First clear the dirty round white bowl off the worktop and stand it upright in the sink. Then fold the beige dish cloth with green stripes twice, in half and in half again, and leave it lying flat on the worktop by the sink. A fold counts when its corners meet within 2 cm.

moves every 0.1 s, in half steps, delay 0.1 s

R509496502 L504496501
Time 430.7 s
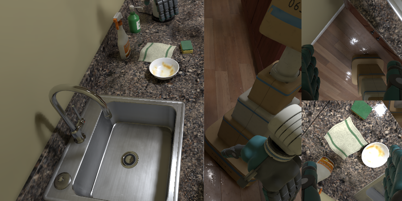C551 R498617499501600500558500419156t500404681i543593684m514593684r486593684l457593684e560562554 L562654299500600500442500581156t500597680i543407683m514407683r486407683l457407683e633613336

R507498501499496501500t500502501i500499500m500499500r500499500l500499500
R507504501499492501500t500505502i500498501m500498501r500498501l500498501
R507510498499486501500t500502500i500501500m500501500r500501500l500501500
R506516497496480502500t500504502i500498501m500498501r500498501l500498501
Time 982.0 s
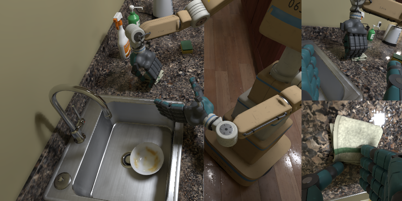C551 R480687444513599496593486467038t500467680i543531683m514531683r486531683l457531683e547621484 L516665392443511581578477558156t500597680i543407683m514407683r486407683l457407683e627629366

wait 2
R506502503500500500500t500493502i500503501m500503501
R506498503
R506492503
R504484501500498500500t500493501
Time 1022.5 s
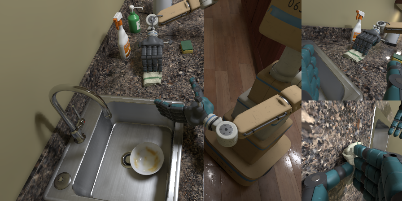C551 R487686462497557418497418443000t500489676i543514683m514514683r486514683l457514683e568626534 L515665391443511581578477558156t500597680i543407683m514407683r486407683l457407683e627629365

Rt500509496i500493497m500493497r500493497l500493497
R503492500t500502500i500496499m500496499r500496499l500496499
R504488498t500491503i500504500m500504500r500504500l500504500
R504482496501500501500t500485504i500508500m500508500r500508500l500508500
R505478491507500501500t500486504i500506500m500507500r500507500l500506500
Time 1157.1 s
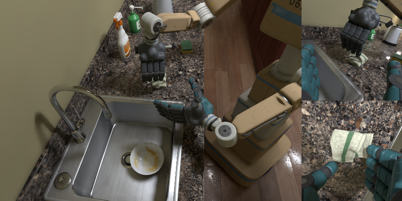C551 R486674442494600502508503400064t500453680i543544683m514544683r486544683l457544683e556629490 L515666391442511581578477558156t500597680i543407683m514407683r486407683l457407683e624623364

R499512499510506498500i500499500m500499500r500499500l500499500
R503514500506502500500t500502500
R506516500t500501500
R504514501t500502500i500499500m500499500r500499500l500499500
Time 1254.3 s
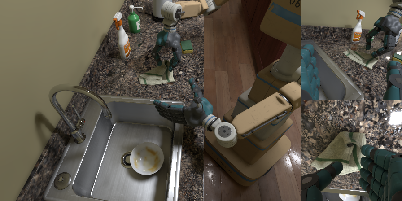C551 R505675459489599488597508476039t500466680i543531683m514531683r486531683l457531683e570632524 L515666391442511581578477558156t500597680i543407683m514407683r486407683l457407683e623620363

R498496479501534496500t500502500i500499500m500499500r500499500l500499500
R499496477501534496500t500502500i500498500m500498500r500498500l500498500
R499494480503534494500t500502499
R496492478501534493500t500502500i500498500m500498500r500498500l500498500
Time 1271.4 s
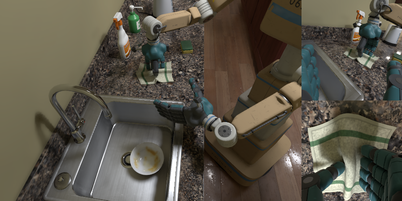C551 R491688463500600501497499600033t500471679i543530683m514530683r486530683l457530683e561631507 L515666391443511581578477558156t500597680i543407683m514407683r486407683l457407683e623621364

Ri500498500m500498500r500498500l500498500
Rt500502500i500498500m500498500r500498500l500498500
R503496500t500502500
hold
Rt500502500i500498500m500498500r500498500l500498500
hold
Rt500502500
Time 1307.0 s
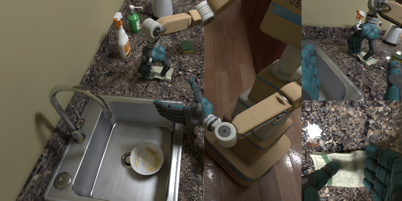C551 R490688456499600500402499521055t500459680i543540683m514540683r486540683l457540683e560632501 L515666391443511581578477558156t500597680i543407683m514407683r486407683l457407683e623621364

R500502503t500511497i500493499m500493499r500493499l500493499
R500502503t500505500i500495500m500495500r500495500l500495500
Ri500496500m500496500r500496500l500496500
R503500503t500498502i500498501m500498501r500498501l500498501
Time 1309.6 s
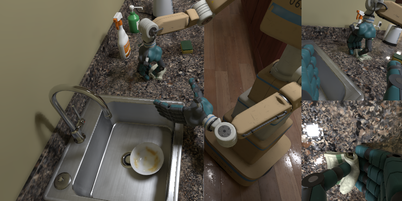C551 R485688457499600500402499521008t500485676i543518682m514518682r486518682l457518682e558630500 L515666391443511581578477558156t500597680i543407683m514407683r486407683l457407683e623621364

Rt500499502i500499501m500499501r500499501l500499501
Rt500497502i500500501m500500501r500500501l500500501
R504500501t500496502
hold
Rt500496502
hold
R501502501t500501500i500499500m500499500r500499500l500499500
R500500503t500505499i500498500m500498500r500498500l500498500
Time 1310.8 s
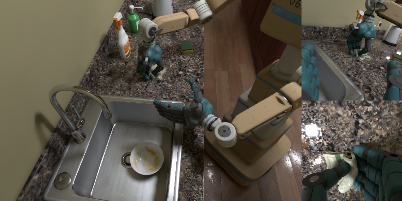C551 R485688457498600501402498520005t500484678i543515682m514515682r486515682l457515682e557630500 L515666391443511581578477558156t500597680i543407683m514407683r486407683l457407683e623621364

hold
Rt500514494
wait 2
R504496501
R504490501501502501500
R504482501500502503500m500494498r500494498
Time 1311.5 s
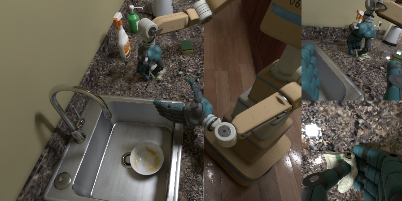C551 R485688457498600501402498520003t500485677i543514682m514514682r486514682l457514682e557629500 L515666391443511581578477558156t500597680i543407683m514407683r486407683l457407683e623621364

R504476501500500503500
R501470501502500504500i500494498
R499466499500500506500
R500466497500500506500
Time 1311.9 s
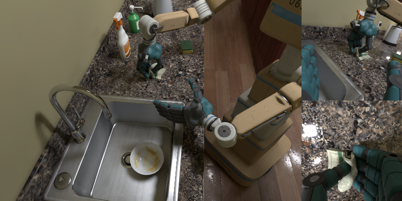C551 R484683458495600501402495521003t500485677i543514682m514514682r486514682l457514682e557629502 L515666391443511581578477558156t500597680i543407683m514407683r486407683l457407683e623621364

R500466497502502504500l500494498
R497466497502502507500
R494466497502502510500
R494470500503502511500
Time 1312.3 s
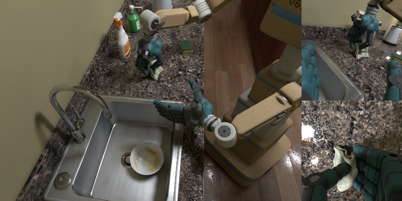C551 R483677457491600502403491522003t500485677i543514682m514514682r486514682l457514682e557628503 L515666391443511581578477558156t500597680i543407683m514407683r486407683l457407683e623621364

R492470500502504513500
R485470502502504513500
R480472504502504513500
R479474502502502513500
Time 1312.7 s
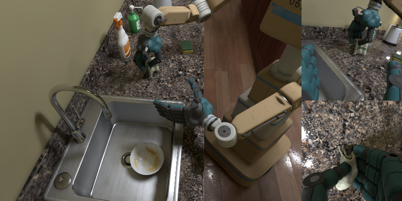C551 R480671457482598504405482524003t500486677i543514682m514514682r486514682l457514682e557628503 L515666391443511581578477558156t500597680i543407683m514407683r486407683l457407683e623621364

R480480501502502513500
R480482501503504514500
R480486501504504517500
R479486502505504518500
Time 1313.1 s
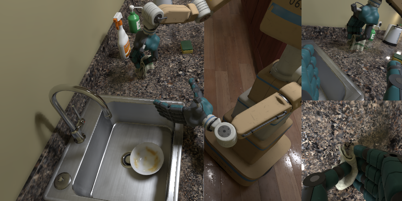C551 R475667458473596506407472526003t500486677i543514682m514514682r486514682l457514682e556628503 L515666391443511581578477558156t500597680i543407683m514407683r486407683l457407683e623621364

R480488504505504518500
R487490502502502513500
R496494502
hold
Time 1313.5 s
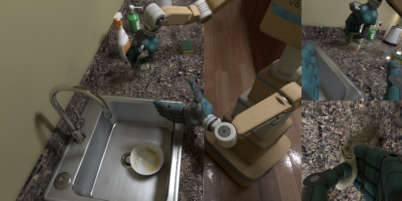C551 R470666459462592510412461527002t500486677i543514682m514514682r486514682l457514682e557629502 L515666391443511581578477558156t500597680i543407683m514407683r486407683l457407683e623621364

hold
R503494500
hold
hold
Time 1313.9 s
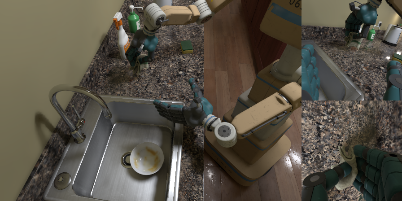C551 R470666459462592510412461527002t500486677i543514682m514514682r486514682l457514682e557629502 L515666391443511581578477558156t500597680i543407683m514407683r486407683l457407683e623621364

hold
hold
hold
hold
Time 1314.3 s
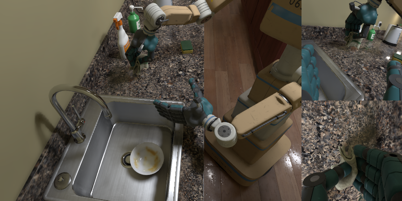C551 R470665459462592510412461527002t500486677i543514682m514514682r486514682l457514682e557629502 L515666391443511581578477558156t500597680i543407683m514407683r486407683l457407683e623621364

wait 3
R501496499499496501500
R500494494499492501500
R497492492499490504500
R494490489497486506500
R494492486495482506500
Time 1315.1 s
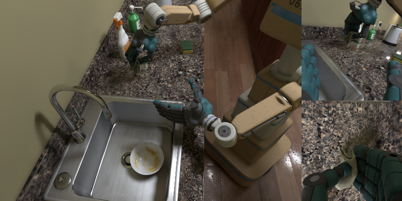C551 R469665457460591507411460523002t500486677i543514682m514514682r486514682l457514682e557629503 L515666391443511581578477558156t500597680i543407683m514407683r486407683l457407683e623621364

R494492483495480506500
R494492483496478507500
R494492483495478509500
R492494485493480507500
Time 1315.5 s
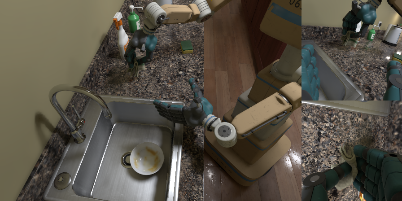C551 R466664454456590498411456511002t500486677i543514682m514514682r486514682l457514682e558629506 L515666391443511581578477558156t500597680i543407683m514407683r486407683l457407683e623621364

R491494486495480506500
R491496486496478507500
R494496486495478509500
R495496485496480510500t500513495
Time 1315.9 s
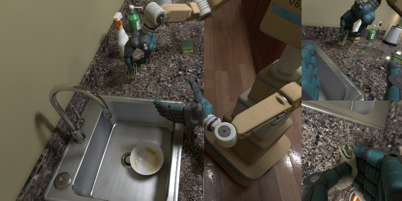C551 R464664451452587487412452498002t500486677i543514682m514514682r486514682l457514682e558628509 L515666391443511581578477558156t500597680i543407683m514407683r486407683l457407683e623621364

R496496483498480511500
R498498479499480513500
R496498478499480513500i500493498m500493498r500493498
R498498479499480513500
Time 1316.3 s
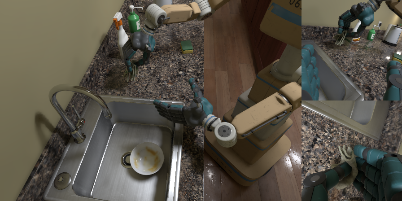C551 R462664447448583478418445486002t500487677i543514682m514514682r486514682l457514682e560629511 L515666391443511581578477558156t500597680i543407683m514407683r486407683l457407683e623621364

R499500480498482511500
R499500483496482513500l500493497
R499498486498480514500t500513494
R501502493499482513500
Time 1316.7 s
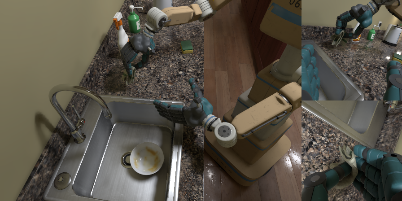C551 R460665442445578470426438476002t500487677i543514683m514514683r486514683l457514683e562631512 L515666391443511581578477558156t500597680i543407683m514407683r486407683l457407683e623621364

R504506498498486511500
R512516505496492513500
R520526511496496513500
R523528513496496510500
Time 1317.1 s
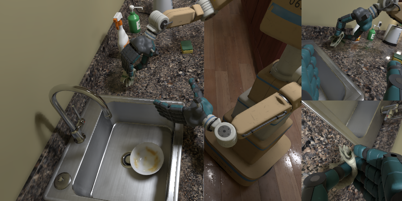C551 R461667441441572463435431469001t500487677i543514683m514514683r486514683l457514683e566633515 L515666391443511581578477558156t500597680i543407683m514407683r486407683l457407683e623621364

R523524513498498509500
R525516515499498504500
R526512516
R526510519499500501500
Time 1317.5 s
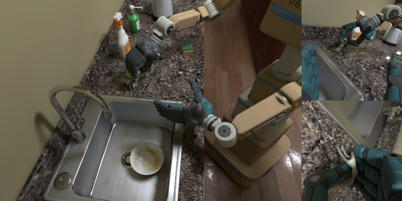C551 R465673444438568460439427469001t500487677i543514683m514514683r486514683l457514683e573636520 L515666391443511581578477558156t500597680i543407683m514407683r486407683l457407683e623621364

R526510519
R529508521
R531504520
R530502517
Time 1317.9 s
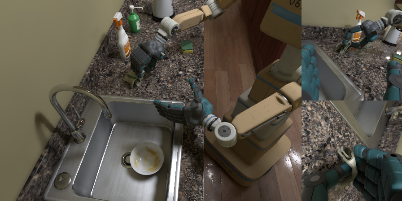C551 R471676448438567460440426470001t500487677i543514683m514514683r486514683l457514683e579637525 L515666391443511581578477558156t500597680i543407683m514407683r486407683l457407683e623621364

R529500513
R526500510
R519496506499498501500
hold
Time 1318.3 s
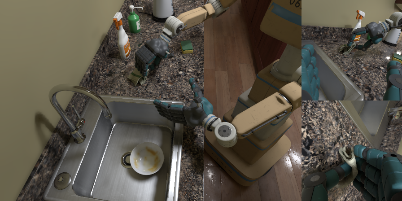C551 R476677452438567460440426470001t500487677i543514683m514514683r486514683l457514683e583637530 L515666391443511581578477558156t500597680i543407683m514407683r486407683l457407683e623621364

R506494500
hold
R503496500
R503496500501500501500
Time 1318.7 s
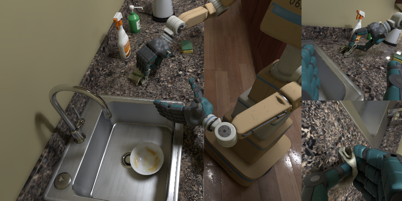C551 R477677452438567459440426470001t500487677i543514683m514514683r486514683l457514683e584637531 L515666391443511581578477558156t500597680i543407683m514407683r486407683l457407683e623621364

hold
hold
R506498503
R509500505
R513502507
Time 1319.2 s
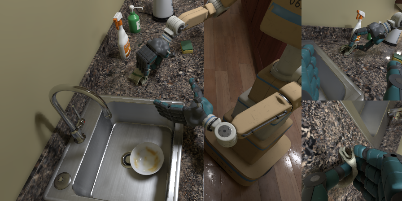C551 R478677452437567460440426470001t500487677i543514683m514514683r486514683l457514683e585637531 L515666391443511581578477558156t500597680i543407683m514407683r486407683l457407683e623621364

R516504509
R520506511
R522506512
R522508512
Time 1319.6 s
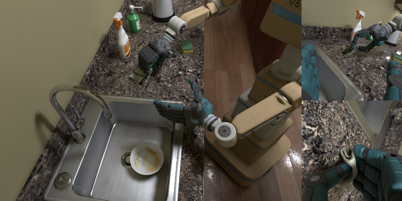C551 R480679454437567460440426470001t500487677i543514683m514514683r486514683l457514683e587637533 L515666391443511581578477558156t500597680i543407683m514407683r486407683l457407683e623621364

R519508512
R520508511
R520508511
R519506509
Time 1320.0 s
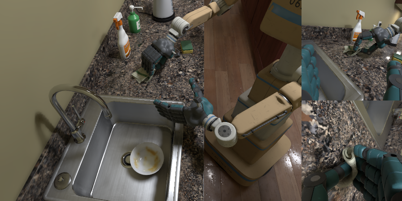C551 R484682457437567460440426470001t500487677i543514683m514514683r486514683l457514683e591637535 L515666391443511581578477558156t500597680i543407683m514407683r486407683l457407683e623621364

R519506509501500499500
R519506509501498499500
R519506512503498500500
R519506512
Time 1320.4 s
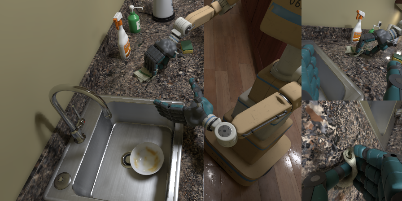C551 R488684459438567460440426469001t500487677i543514683m514514683r486514683l457514683e594637537 L515666391443511581578477558156t500597680i543407683m514407683r486407683l457407683e623621364

R516504506
R514502502501498499500
R511500502
hold
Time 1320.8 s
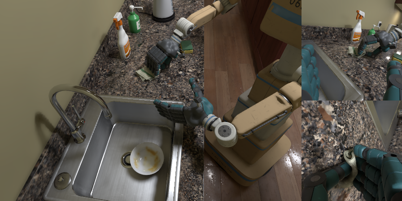C551 R491686460438568460440427468001t500487677i543514683m514514683r486514683l457514683e597637539 L515666391443511581578477558156t500597680i543407683m514407683r486407683l457407683e623621364

hold
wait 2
R500490497t500511496i500494498m500494498r500494498l500494498
R497482494t500502499i500500499m500500499r500500499l500500499
Rt500491502i500506500m500506500r500506500l500506500
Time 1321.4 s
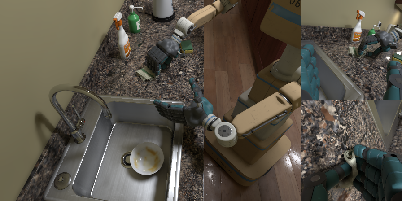C551 R491685461439568460440427468001t500487677i543514683m514514683r486514683l457514683e597637539 L515666391443511581578477558156t500597680i543407683m514407683r486407683l457407683e623621364

Rt500491503i500505500m500504500r500504500l500505500
R503494503500502497500t500484504i500508501m500510501r500510501l500508501
R506490505500502494500t500488503i500503501m500505501r500505501l500503501
R509486508500502492500t500489501i500507500m500508500r500508500l500507500
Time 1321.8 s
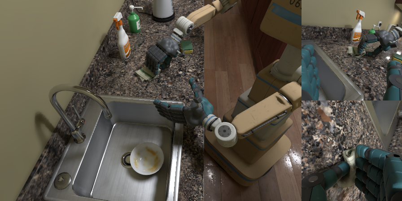C551 R491684460439569460439428468015t500479679i543520683m514520683r486520683l457520683e595636539 L515666391443511581578477558156t500597680i543407683m514407683r486407683l457407683e623621364

R513488512502504486500t500497500i500502500m500502500r500502500l500502500
R515488514504506481500t500494500i500507500m500507500r500507500l500507500
R513486515503508476500t500498500i500502500m500502500r500502500l500502500
R509480514505512474500t500493500i500507500m500507500r500507500l500507500
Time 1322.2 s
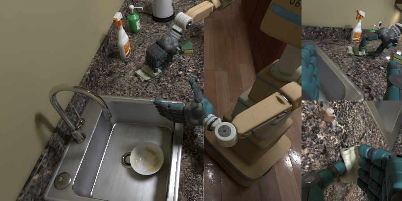C551 R493682463445575463431434469029t500471680i543526684m514526684r486526684l457526684e592633542 L515666391443511581578477558156t500597680i543407683m514407683r486407683l457407683e623621364

R502472510505514474500t500498500i500502500m500502500r500502500l500502500
R498468509503514473500t500493500i500507500m500507500r500507500l500507500
R496466507503514473500t500498500i500502500m500502500r500502500l500502500
R499472504505516474500t500493500i500506500m500506500r500506500l500506500
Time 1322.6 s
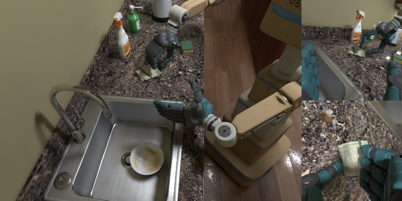C551 R493677466459586470415452477041t500465681i543533684m514533684r486533684l457533684e579625542 L515666391443511581578477558156t500597680i543407683m514407683r486407683l457407683e623621364

R500482500505518477500t500498500i500501500m500501500r500501500l500501500
R498488496506520481500t500493500i500506500m500506500r500506500l500506500
R495490493506522481500t500498500i500501500m500501500r500501500l500501500
R493490493505524483500t500493500i500506500m500506500r500506500l500506500
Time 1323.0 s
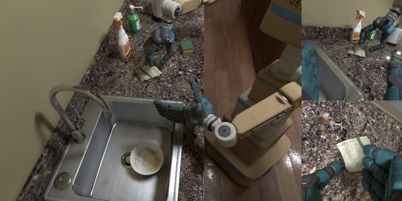C551 R493675466469592477407466486048t500462681i543536684m514536684r486536684l457536684e573625538 L515666391442511581578477558156t500597680i543407683m514407683r486407683l457407683e623621364

R491492492505524483500t500498500i500501500m500501500r500501500l500501500
R488492489508524483500t500493500i500507500m500507500r500507500l500507500
R487492485508524483500t500498500i500501500m500501500r500501500l500501500
R485494484506524484500t500493500i500507500m500507500r500507500l500507500
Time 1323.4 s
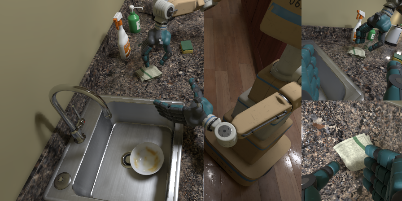C551 R490674464479597486402479503056t500458681i543540684m514540684r486540684l457540684e566626527 L515666391442511581578477558156t500597680i543407683m514407683r486407683l457407683e623621364

R485496484506522484500t500497500i500501500m500501500r500501500l500501500
R487494485505520486500t500492500i500507500m500507500r500507500l500507500
R489492485504518487500t500497500i500501500m500501500r500501500l500501500
R494494486502514491500t500493500i500507500m500507500r500507500l500507500
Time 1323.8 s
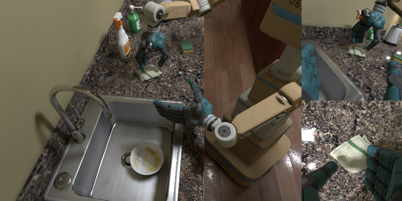C551 R486673461490599493402491519065t500453681i543544684m514544684r486544684l457544684e558626514 L515666391442511581578477558156t500597680i543407683m514407683r486407683l457407683e623621364

R495496487503510494500t500489500i500510500m500510500r500510500l500510500
Rt500485500i500515500m500515500r500515500l500515500
R501494499
hold
